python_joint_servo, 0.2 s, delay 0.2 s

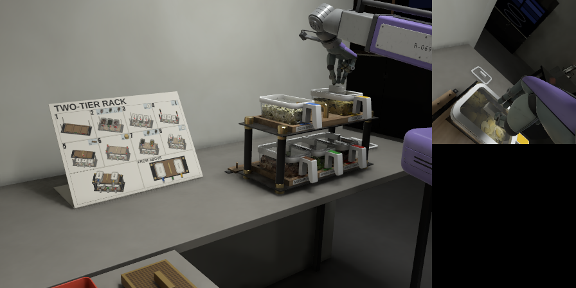R joints -20 101 93 -39 -96 78, 639 97 1105, -1 -3 -100, 44 -90 3, 17, tips 16 31 121, 23 64 123, 7 63 123, -8 29 66, -17 31 57. Torso joints 693. Base. Camera -646 791 1274, 94 -20 -27, -21 -98 0
arm.servo_j([-0.355, 1.765, 0.093, -0.675, -1.677, 1.365])
arm.gripper.move(0.017)
arm.move_thumb(0.016, 0.031, 0.121)
arm.move_index(0.023, 0.064, 0.123)
arm.move_middle(0.007, 0.063, 0.123)
arm.move_ring(-0.008, 0.029, 0.066)
arm.move_little(-0.017, 0.031, 0.057)
torso.move(0.693)
base.move(0.000, 0.000, 0.000)

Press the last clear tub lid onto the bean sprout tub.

arm.servo_j([-0.233, 1.792, 0.139, -0.660, -1.636, 1.263])
arm.gripper.move(0.033)
arm.move_thumb(0.016, 0.024, 0.121)
arm.move_index(0.023, 0.072, 0.123)
arm.move_middle(0.007, 0.072, 0.122)
arm.move_ring(-0.008, 0.030, 0.074)
arm.move_little(-0.017, 0.031, 0.067)
